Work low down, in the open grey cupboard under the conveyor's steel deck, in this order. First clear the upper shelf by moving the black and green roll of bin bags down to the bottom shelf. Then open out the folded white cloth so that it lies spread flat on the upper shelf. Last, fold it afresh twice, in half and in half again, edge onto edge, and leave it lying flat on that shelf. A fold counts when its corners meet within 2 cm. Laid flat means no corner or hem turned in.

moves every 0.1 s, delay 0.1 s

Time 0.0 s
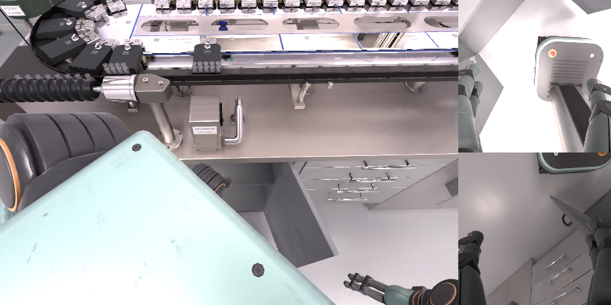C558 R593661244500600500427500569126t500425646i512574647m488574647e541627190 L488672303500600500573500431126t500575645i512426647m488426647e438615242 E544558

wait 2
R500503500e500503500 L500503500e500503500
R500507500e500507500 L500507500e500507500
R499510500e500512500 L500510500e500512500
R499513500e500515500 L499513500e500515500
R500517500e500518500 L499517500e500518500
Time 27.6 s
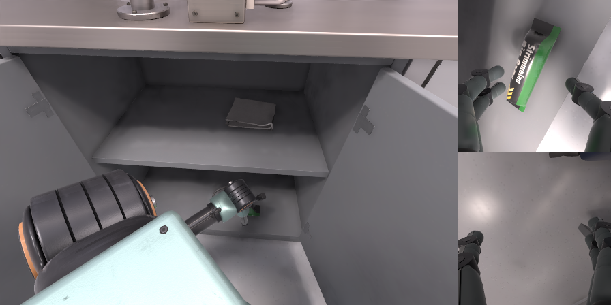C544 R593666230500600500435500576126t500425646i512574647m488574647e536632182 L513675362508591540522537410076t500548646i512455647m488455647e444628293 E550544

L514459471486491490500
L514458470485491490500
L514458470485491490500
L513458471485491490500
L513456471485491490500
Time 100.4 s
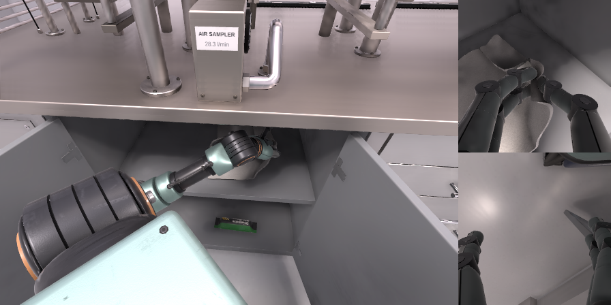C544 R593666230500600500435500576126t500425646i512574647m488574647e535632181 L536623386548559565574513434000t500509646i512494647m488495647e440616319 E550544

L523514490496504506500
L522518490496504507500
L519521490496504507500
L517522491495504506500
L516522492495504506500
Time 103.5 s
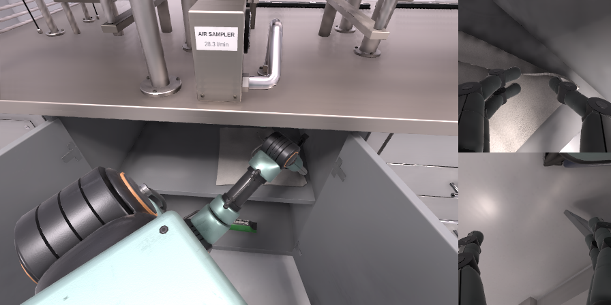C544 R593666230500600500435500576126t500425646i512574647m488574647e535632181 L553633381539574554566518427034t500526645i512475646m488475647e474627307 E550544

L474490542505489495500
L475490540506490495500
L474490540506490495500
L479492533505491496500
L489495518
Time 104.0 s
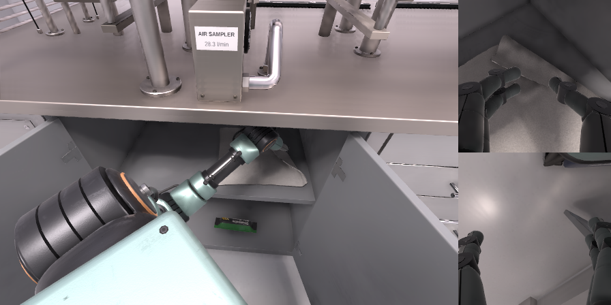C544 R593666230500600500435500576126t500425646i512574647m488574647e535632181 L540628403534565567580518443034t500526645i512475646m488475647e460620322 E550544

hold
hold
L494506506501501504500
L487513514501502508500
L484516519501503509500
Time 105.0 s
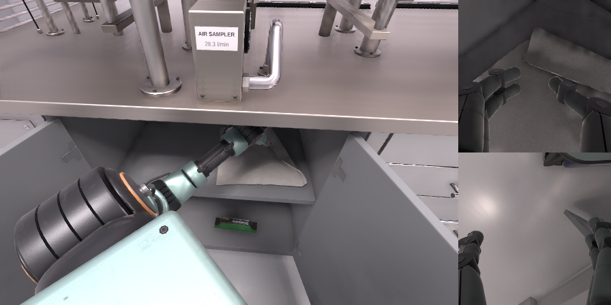C544 R593666230500600500435500576126t500425646i512574647m488574647e535632181 L528637418523567570574534443034t500526645i512475646m488475647e456616327 E550544

L493514512501502506500
L500512506
L507508503
L511503503
L518500507501501499500
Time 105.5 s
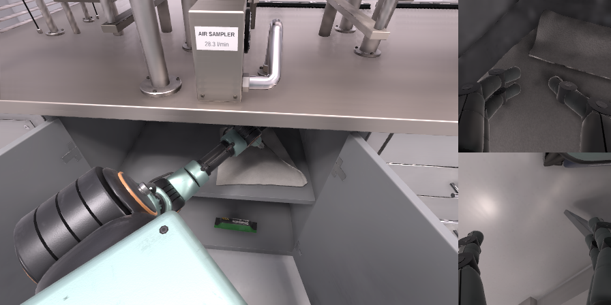C544 R593666230500600500435500576126t500425646i512574647m488574647e535632181 L526645424519568570570541441034t500526645i512475646m488475647e459616327 E550544

L525499511502502498500
L528499513502502498500
L529499513502502499500
L529499513502503499500
L528498513502503498500
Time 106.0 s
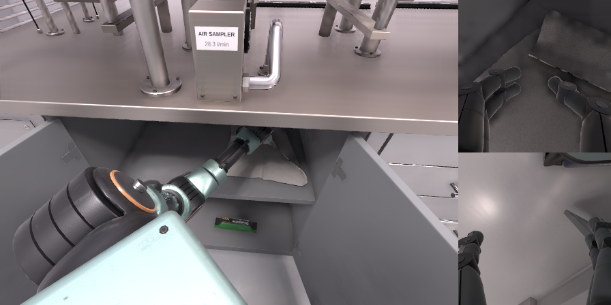C544 R593666230500600500435500576126t500425646i512574647m488574647e535632181 L538645430523566571569541440034t500526645i512475646m488475647e473615329 E550544

L528498513502503498500
L528499512502502498500
L528499513502502498500
L528499513502503499500t500501501
L529498513502503499500
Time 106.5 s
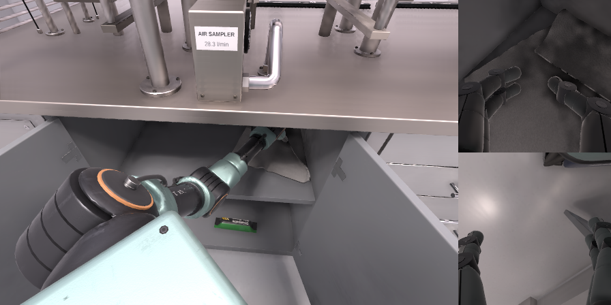C544 R593666230500600500435500576126t500425646i512574647m488574647e535632181 L553645437528563572568540438034t500526645i512475646m488475647e488608332 E550544

L526496512502502498500
L517486508
L505476503
L496472496499499499500
L490476489498498498500t500500499
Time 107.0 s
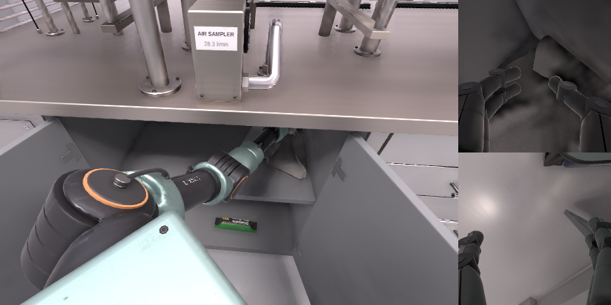C544 R593666230500600500435500576126t500425646i512574647m488574647e535632181 L563639442531561573566541437035t500527646i512475646m488475647e497600336 E550544

L482482479497496496500
L476487472496495495500
L472488468495494494500
L471488468495494494500
L471489467495494494500
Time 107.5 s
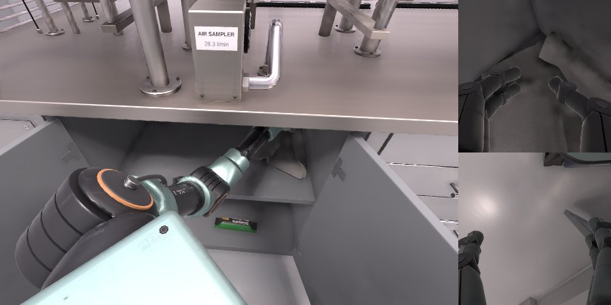C544 R593666230500600500435500576126t500425646i512574647m488574647e535632181 L554632431531563571573532440035t500527645i512475646m488475647e484610331 E550544

L470490467495494494500
L470489466495494494500
L473490469496494494500
L483493480497496496500
hold
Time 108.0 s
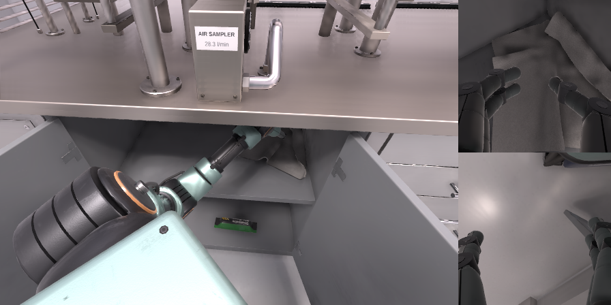C544 R593666230500600500435500576126t500425646i512574647m488574647e535632181 L539626414530565569582519446035t500527645i512475646m488475647e464616327 E550544

hold
hold
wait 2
L499499500
hold
L499499500
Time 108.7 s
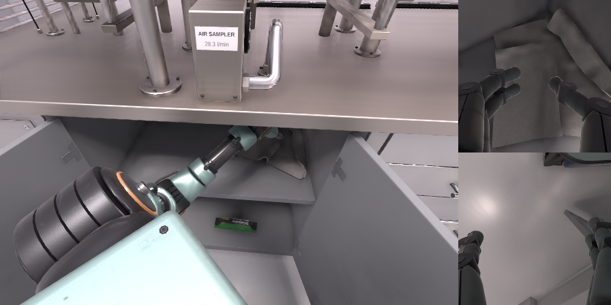C544 R593666230500600500435500576126t500425646i512574647m488574647e535632181 L538626412530566569583517447035t500527645i512475646m488475647e461616327 E550544

hold
hold
L488508498497495501500
L476518497494489502500
L471523496493487503500
L471524496492486503500
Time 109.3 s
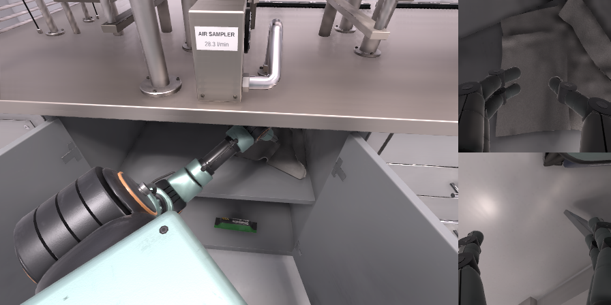C544 R593666230500600500435500576126t500425646i512574647m488574647e535632181 L531631412523570568587516454035t500527645i512475646m488475647e459616327 E550544

L471524497492486503500
L472523497493487503500
L482522497496492502500
L493519498
L500513499
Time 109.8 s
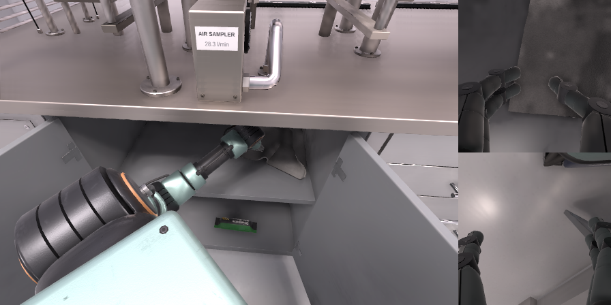C544 R593666230500600500435500576126t500425646i512574647m488574647e535632181 L519645410507578562594516470035t500527645i512475646m488475647e455617325 E550544

L499508498500500500500
L491503492500497500500
L482500484500494500500
L478500480500493500500
L478500479500492500500t500500501
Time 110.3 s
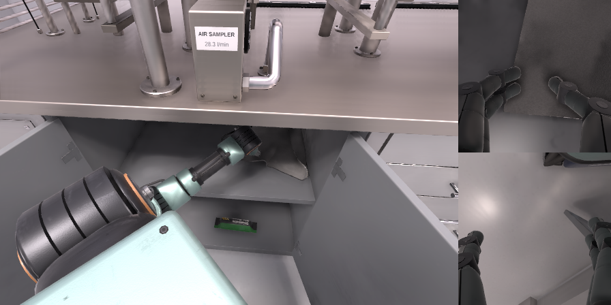C544 R593666230500600500435500576126t500425646i512574647m488574647e535632181 L514647406504578563596515475034t500526645i512475646m488475647e451617323 E550544

L478500480500492500500
L478500479500492500500
L479500479500492501500t500499500
L480500478500493501500
L480500478500493500500
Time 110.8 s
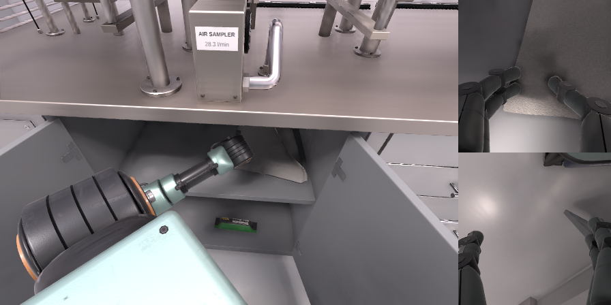C544 R593666230500600500435500576126t500425646i512574647m488574647e535632182 L504647396495577563598515489034t500526646i512475646m488475647e440616320 E550544

L481500477500493500500
L482500477501493501500
L483500477501493501500
L483500476501493501500
L483499477501493500500
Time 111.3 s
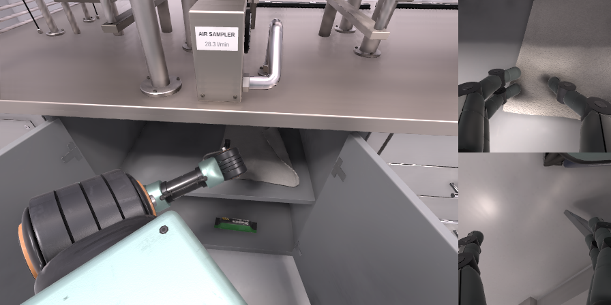C544 R593666230500600500435500576126t500425646i512574647m488574647e535632182 L494647384488576564599516501034t500526646i512475646m488475647e431614316 E550544

L489493485t500501500
L496485495
L503477500504502498500
L509474503507505495500
L517475510507509496500
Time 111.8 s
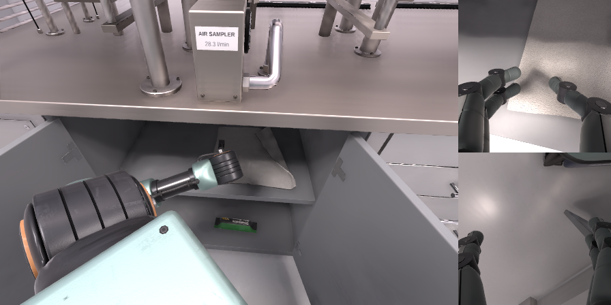C544 R593666230500600500435500576126t500425646i512574647m488574647e535632181 L492640380488574566599513504034t500526646i512475646m488475647e425610316 E550544

L524479518505511499500
L530483524504512500500
L532484525504513500500
L532484526504513501500
L532484525504513501500
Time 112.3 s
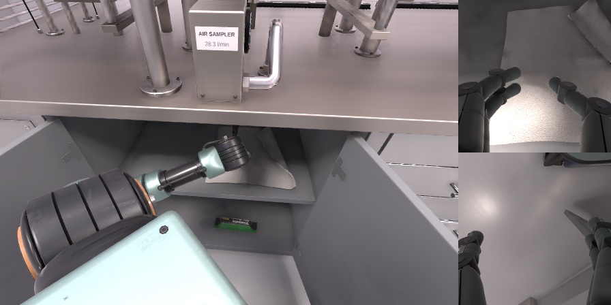C544 R593666230500600500435500576126t500425646i512574647m488574647e535632182 L506631391503568573598512485034t500527646i512475646m488475647e431610321 E550544

L532484525504512500500
L530485524504512500500
L519490515503508500500
L506495505
hold
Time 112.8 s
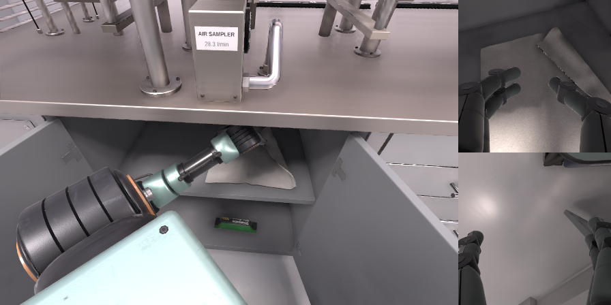C544 R593666230500600500435500576126t500425646i512574647m488574647e535632181 L519625402516564575594514468035t500527646i512475646m488475647e443614324 E550544

hold
hold
hold
L502506512499495501500t500491500i500508500m500508500
L505513526497491502500t500497499i500501500m500502500
L508518532495489502500t500489497i500507498m500508498
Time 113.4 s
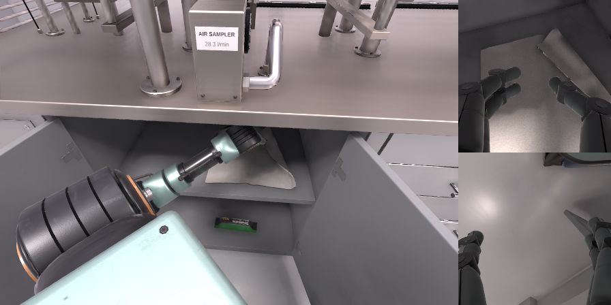C544 R593666230500600500435500576126t500425646i512574647m488574647e536632182 L519625404514564575594514470032t500525646i512476646m488476647e446615324 E550544

L507516531496489502500t500495500i500504500m500505500
L507516531496489502500t500497501
L508516532496489503500t500498501m500503501
L508516532496489503500t500500501m500501500
L507516529496490502500t500491497i500506498m500507498
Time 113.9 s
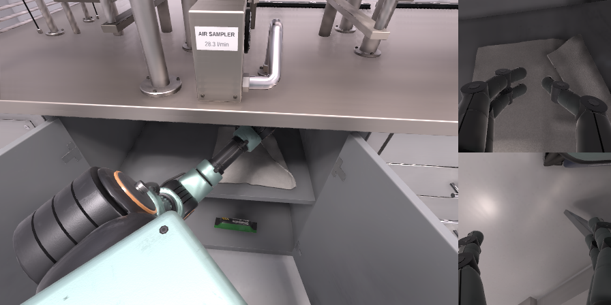C544 R593666230500600500435500576126t500425646i512574647m488574647e535632181 L522635421496571571598517488017t500517645i512483646m488483647e469616328 E550544

L504519518498493501500t500499500i500503500m500502500
L501520506t500495498i500503499m500504499
L500518500t500503501i500500501m500498501
L500513500
L500507499i500499501
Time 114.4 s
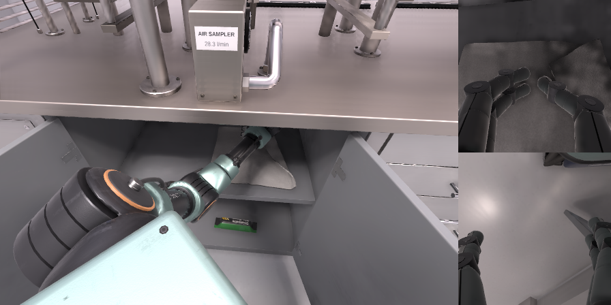C544 R593666230500600500435500576126t500425646i512574647m488574647e535632181 L524645429488573567598519497009t500512644i512486646m488487646e479613330 E550544

hold
hold
hold
L500500499500500499500t500509500i500491500m500489500
L501500500500500497500t500518501i500483500m500478500
L502499500500500496500t500525500i500477500m500468499
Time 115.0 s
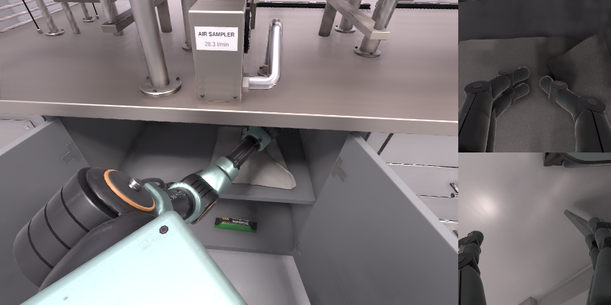C544 R593666230500600500435500576126t500425646i512574647m488574647e535632181 L524647428489573567598518497020t500519645i512482647m488482646e479613329 E550544

L503499500500499496500t500533500i500473500m500459497
L503499499t500540497i500472500m500461495
L503500500499500498500t500546494i500471500m500474499
L503501500499500498500t500546488i500472499m500482501
L503501500t500527493i500483500m500494504
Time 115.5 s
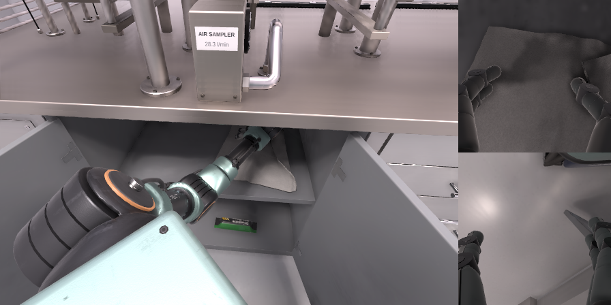C544 R593666230500600500435500576126t500425646i512574647m488574647e535632182 L526646429492574567599512498105t500562644i512446647m488435644e479613330 E550544

L503500499500500499500t500508498i500490499m500497502
L503499500500500499500i500496499m500499501
L503499500500499499500t500493504
L503498500500499499500t500491505i500498500
L503499500t500490506
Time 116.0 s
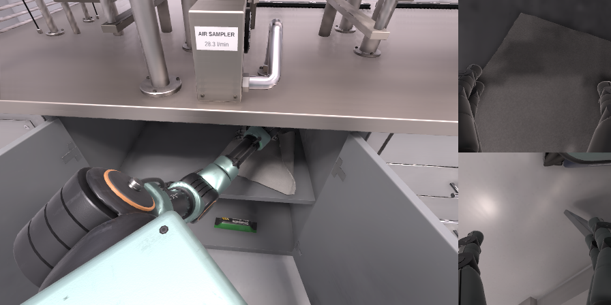C544 R593666230500600500435500576126t500425646i512574647m488574647e535632181 L527647429494574567600509499126t500586639i512427646m488426646e480613330 E550544

L503499500501500499500t500490505
L503499499t500491504
L502500499500499500500t500493503
L503500500500499500500t500495503
L503500500
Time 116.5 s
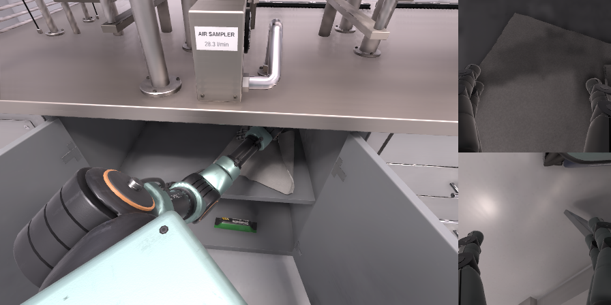C544 R593666230500600500435500576126t500425646i512574647m488574647e535632181 L529647429495574567600508499126t500574645i512426647m488426646e481613330 E550544

L503500500500500500500
L503500500500499500500
L503501500t500501500
L503501500500499500500t500502499
L503500500
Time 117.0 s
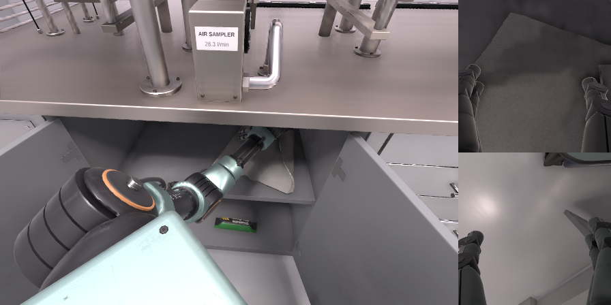C544 R593666230500600500435500576126t500425646i512574647m488574647e535632182 L531647429495574567600506500126t500571648i512426647m488426646e482612330 E550544

L503500500t500503498
L503500499500500500500
L503500499
L504500500t500502499
L504499500500499500500t500502499
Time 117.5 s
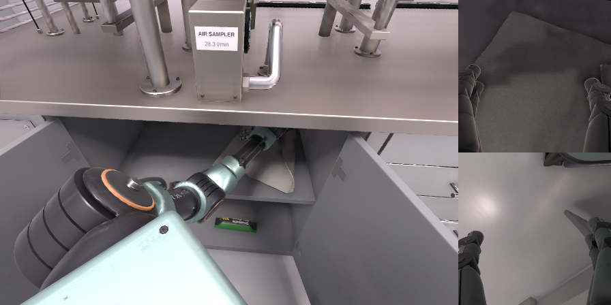C544 R593666230500600500435500576126t500425646i512574647m488574647e535632181 L532647429495574567600505501126t500574646i512426647m488426646e484612330 E550544

L504499500
L503499500
L503499500
L503499500
L503499500500499499500t500500501m500501500
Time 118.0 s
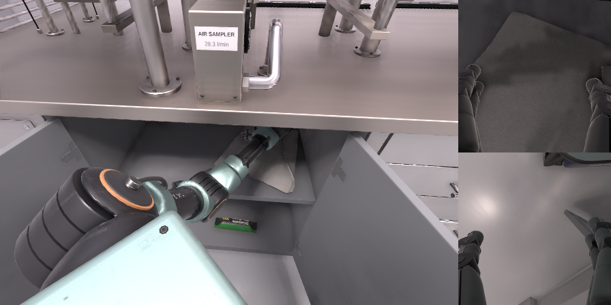C544 R593666230500600500435500576126t500425646i512574647m488574647e535632181 L534647429495574567600505502126t500575645i512426647m488425646e486611330 E550544

L503499500m500501501
L503499500t500499501
L503499500t500499500
L503499500
L504499500
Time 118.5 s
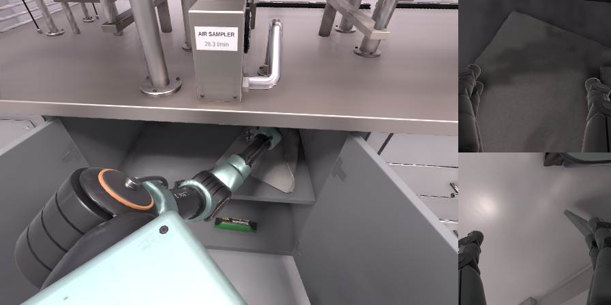C544 R593666230500600500435500576126t500425646i512574647m488574647e535632181 L536647429495574567600505503126t500575646i512426647m488425647e487611330 E550544

L504499500500499500500m500502500
L503500500
L503500500t500501499m500502500
L503499500500500499500
hold
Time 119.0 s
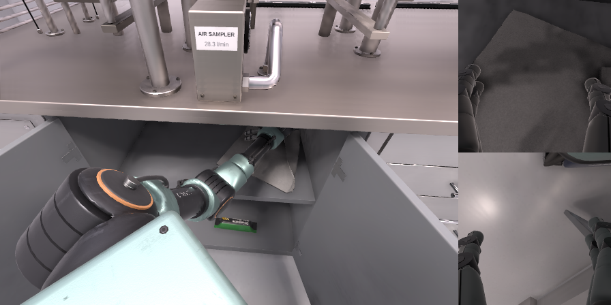C544 R593666230500600500435500576126t500425646i512574647m488574647e535632181 L538647429494574567600505504126t500574646i512426647m488426646e490610330 E550544

L501498500500500500500
L503495503500503503500t500501500
L505492506500507506500
L508492506500505507500m500500501
L511494504501502506500m500499500
